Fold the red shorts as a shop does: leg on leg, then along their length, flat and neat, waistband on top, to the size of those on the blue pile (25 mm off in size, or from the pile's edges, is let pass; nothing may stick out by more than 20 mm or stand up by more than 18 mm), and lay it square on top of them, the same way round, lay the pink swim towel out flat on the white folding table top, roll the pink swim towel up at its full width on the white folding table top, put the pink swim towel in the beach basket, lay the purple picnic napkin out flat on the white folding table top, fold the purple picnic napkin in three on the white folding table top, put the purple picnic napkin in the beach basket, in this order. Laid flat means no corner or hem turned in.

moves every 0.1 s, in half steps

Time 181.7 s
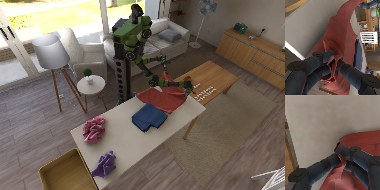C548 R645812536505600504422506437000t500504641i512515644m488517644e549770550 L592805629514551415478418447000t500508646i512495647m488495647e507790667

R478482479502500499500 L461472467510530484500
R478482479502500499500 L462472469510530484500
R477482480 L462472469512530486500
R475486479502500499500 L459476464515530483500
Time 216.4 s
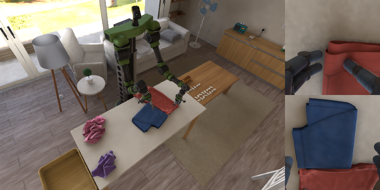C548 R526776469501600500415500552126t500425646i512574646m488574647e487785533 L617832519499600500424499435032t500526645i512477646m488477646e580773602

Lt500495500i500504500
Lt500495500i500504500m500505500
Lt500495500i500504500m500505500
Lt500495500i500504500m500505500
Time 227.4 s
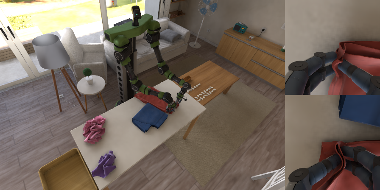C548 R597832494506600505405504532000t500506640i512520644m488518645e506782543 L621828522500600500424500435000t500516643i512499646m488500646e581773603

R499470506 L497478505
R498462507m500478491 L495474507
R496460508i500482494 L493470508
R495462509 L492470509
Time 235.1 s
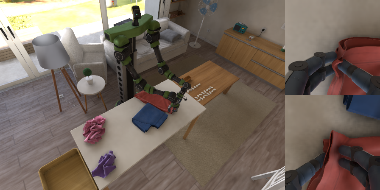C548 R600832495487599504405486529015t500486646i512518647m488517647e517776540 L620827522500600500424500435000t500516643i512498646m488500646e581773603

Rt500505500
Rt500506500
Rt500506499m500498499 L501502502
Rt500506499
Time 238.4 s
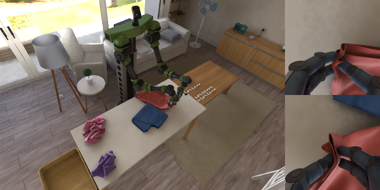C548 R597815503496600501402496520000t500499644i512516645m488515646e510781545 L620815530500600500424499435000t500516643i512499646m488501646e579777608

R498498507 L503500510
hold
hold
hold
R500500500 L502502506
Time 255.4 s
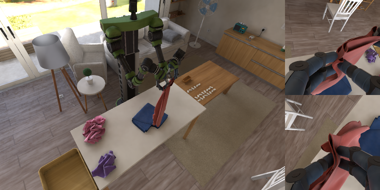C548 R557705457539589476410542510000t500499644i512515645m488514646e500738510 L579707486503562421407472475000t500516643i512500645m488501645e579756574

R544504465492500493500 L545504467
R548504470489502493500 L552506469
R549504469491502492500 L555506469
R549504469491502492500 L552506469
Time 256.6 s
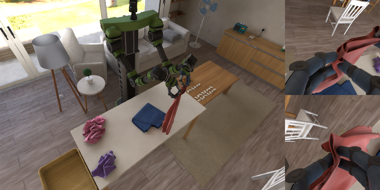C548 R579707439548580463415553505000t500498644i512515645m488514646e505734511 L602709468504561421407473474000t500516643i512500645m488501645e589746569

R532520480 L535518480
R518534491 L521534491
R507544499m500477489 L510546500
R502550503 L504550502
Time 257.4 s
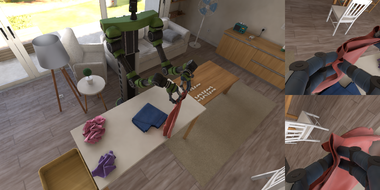C548 R583719437549578461416555504000t500498644i512515645m488514646e503740514 L605721466504561421407473474000t500516643i512500645m488501645e587750572

hold
R501502504
hold
hold
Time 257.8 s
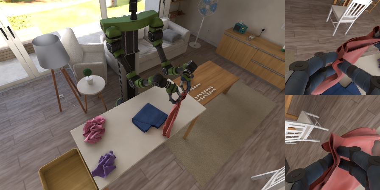C548 R582720437549578461416555504000t500498644i512515645m488514646e503741514 L605722466504561421407473474000t500516643i512500645m488501645e587750572

hold
hold
hold
hold
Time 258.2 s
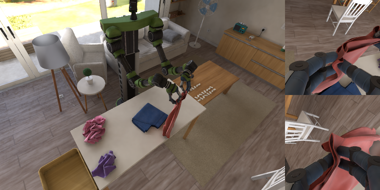C548 R582720437549578461416555504000t500498644i512515645m488514646e503741514 L605722466504561421407473474000t500516643i512500645m488501645e587750572

hold
hold
hold
hold
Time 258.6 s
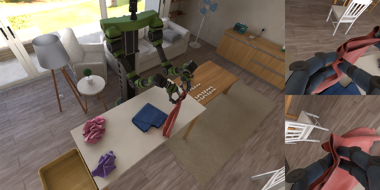C548 R582720437549578461416555504000t500498644i512515645m488514646e503741514 L605722466504561421407473474000t500516643i512500645m488501645e587750572

hold
hold
hold
hold
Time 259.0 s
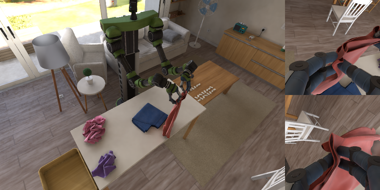C548 R582720437549578461416555504000t500498644i512515645m488514646e503741514 L605722466504561421407473474000t500516643i512500645m488501645e587750572

hold
hold
hold
hold
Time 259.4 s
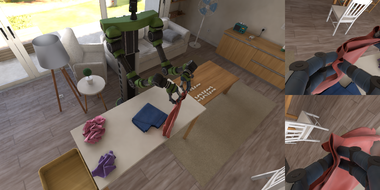C548 R582720437549578461416555504000t500498644i512515645m488514646e503741514 L605722466504561421407473474000t500516643i512500645m488501645e587750572

hold
hold
hold
hold
R493498508 L496512511
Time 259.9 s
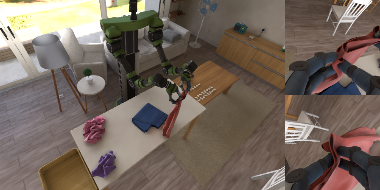C548 R582720437549578461416555504000t500498644i512515645m488514646e503741514 L605722466504561421407473474000t500516643i512500645m488501645e587750572

R484496515 L488524517
R475498523501500502500 L476528524
R468502528502498503500 L470524529
R465508530505498503500 L465520533
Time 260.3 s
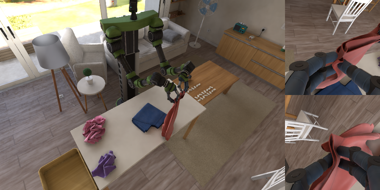C548 R579720439549578461416554505000t500498644i512515645m488514646e501743515 L601725468504561421407473474000t500516643i512500645m488501645e584754575

R464514531507498505500 L465518533
R464514531 L465516533
R461514531507500505500 L465514533
R461514531507498505500 L465516533
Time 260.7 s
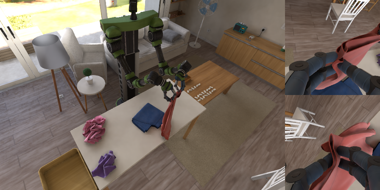C548 R572722445547581464415552506000t500498644i512515645m488514646e498746517 L595728474504561421407473474000t500516643i512500645m488501645e580758579

R461512531507498505500 L465516533
R462514530505498506500 L465516533
R462514530505498506500 L463516534
R462514530507498505500 L463516534
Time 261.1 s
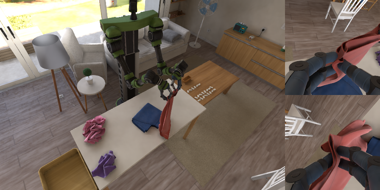C548 R566724449545583467413549506000t500498644i512515645m488514646e496749519 L588730478504561421407473474000t500516643i512500645m488501645e576762583

R461514531507498505500 L464516536
R461512531507500505500 L466516534
R461514531508500507500 L465516533
R461514531508500507500 L465516533
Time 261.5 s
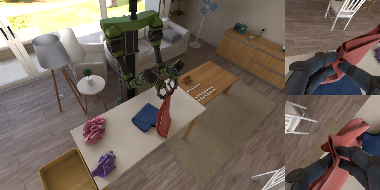C548 R560727454543585471412547508000t500498644i512515645m488514646e493752520 L582732483504561421407473474000t500516643i512500645m488501645e572766588

R462514530507498505500 L465516533
R464516531505498506500 L466520534
R464520531504498505500 L468522533
R464522531504498505500 L466524532
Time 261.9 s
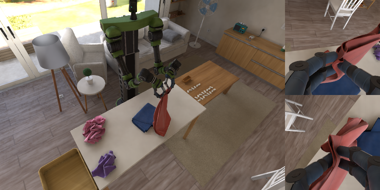C548 R554729459541587473411544508000t500498644i512515645m488514646e490755522 L576735488504561421407473474000t500516643i512500645m488501645e568769592

R464524531 L466526532
R464522529505500503500 L466526532
R464524529505500503500 L466526532
R465522530505498503500 L466526532
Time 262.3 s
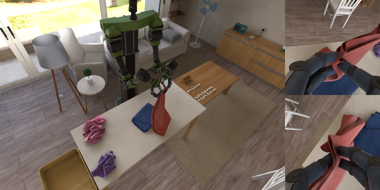C548 R548733463540588475410543509000t500498644i512515645m488514646e486759525 L570739492504561421407473474000t500516643i512500645m488501645e563772599

R464526531504498505500 L468526533
R464524531504498505500 L468526533
R462524530 L466526532
R464522529504500505500 L466526532
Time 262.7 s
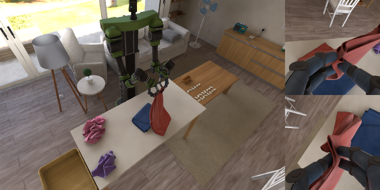C548 R542737468538589477409541509000t500498644i512515645m488514646e482762529 L564743496504561421407473474000t500516643i512500645m488501645e559774605

R465524530505500503500 L466526532
R465524530 L468526533
R464524531505498503500 L468526533
R464524531 L468526533
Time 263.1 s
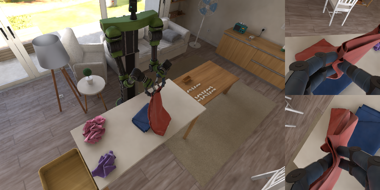C548 R536740472537590479409540510000t500498644i512515645m488514646e478765533 L558747501504561421407473474000t500516643i512500645m488501645e555776612

R464524531504498505500 L466526532
R462524530 L468528533500504500500
R461526531502500503500 L468528533500506503500
R461526531502500503500 L466528534500508503500
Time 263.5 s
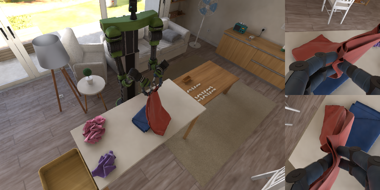C548 R530744476536591480408538510000t500498644i512515645m488514646e474768537 L553750505503561421407472476000t500516643i512500645m488501645e552777620

R462526533 L466530534500508503500
R462526533502498503500 L466528534500508503500
R462526533 L466528534500508503500
R462526533504500502500 L466528534500508503500
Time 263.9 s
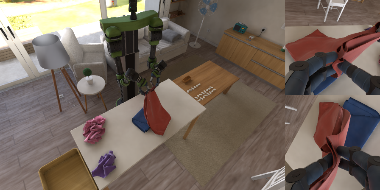C548 R523748482535592481408537510000t500498644i512515645m488514646e469771543 L546754510498561421407471480000t500516643i512500645m488501645e549777628

R462526533504500502500 L468528533500508503500
R462526533 L468528533500508503500
R465524530502500503500 L469528532500508503500
R475518523 L479522525
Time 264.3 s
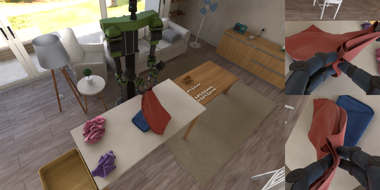C548 R517752486534592483408537511000t500498644i512515645m488514646e465774549 L540758515494560420406469484000t500516643i512500645m488501646e547776636

L490514516
hold
hold
R502502503
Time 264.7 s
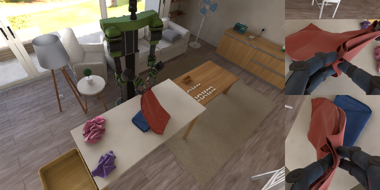C548 R516753487534592483407536511000t500498644i512515645m488514646e463774551 L538759516493560421406469485000t500516643i512500645m488501646e547776638

hold
hold
hold
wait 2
R493502498 L497506500502496499500
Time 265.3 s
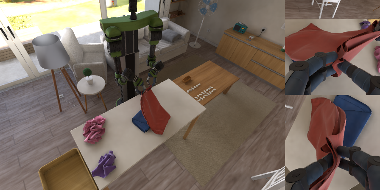C548 R516753487534593483407536511000t500498644i512515645m488514646e463774551 L538759516493560421406469485000t500516643i512500645m488501646e547776638

R483502495 L488508497502494499500
R477502493 L479510493502492496500
R474500493 L477510493500492497500
R473500491 L477510493500490497500
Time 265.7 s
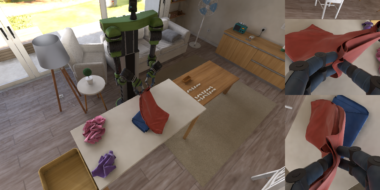C548 R512753486534592483407536511000t500498644i512515645m488514646e462774551 L535760514497561421406471480000t500516643i512500645m488501645e548776639

R473500491 L478510495500490497500
R473500491 L478512495500490497500
R472500494 L478512495500492497500
R471502495 L475514497
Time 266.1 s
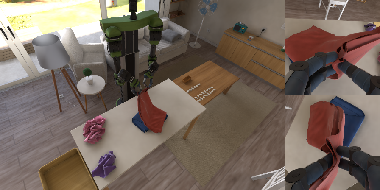C548 R507753484534593483407536511000t500498644i512514645m488514646e461774551 L530761512503561421407472475000t500516643i512500645m488502645e550776639

R469504499 L474516503
R467508500 L472518504
R467508503 L474518505
R467508503 L474518505
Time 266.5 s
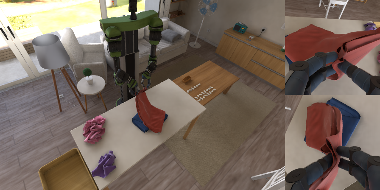C548 R503754484534592483407536511000t500498644i512514645m488514646e459775552 L526763512503561421407472475000t500516643i512500645m488502645e551776640

R467508503 L474518505
R467510503 L471520505
R467510503 L474520505
R477506503 L481516505
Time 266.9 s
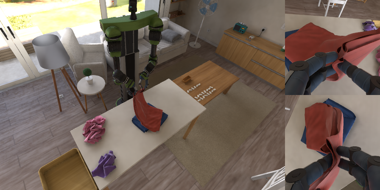C548 R496756485534592483407536511000t500498644i512514645m488514646e457775554 L520765512503561421407472475000t500516643i512500645m488502645e552776640

hold
R496500501
hold
L507506505
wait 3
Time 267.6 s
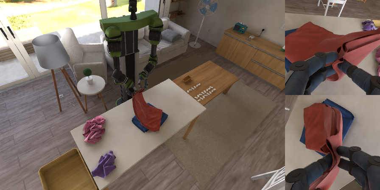C548 R495756485534593483407536511000t500498644i512514645m488514646e457775555 L519765512503561421407472475000t500516643i512500645m488502645e553776640

R512482499 L515490503501502502500
R522466495 L527476502502506503500
R529452492 L536462500502508506500
R532448492 L539458497502510506500
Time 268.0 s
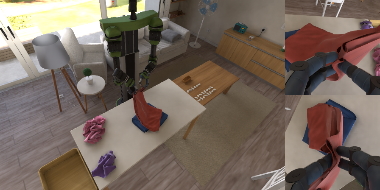C548 R498751484534593483407536511000t500498644i512514645m488514646e458774550 L522761512499561421407470478000t500516643i512500645m488502645e551776638

R532446492500500500500 L539454497502510506500
R533444494 L539454497502510506500
R535444493 L539454497502510506500
R535444493 L539454497502510506500
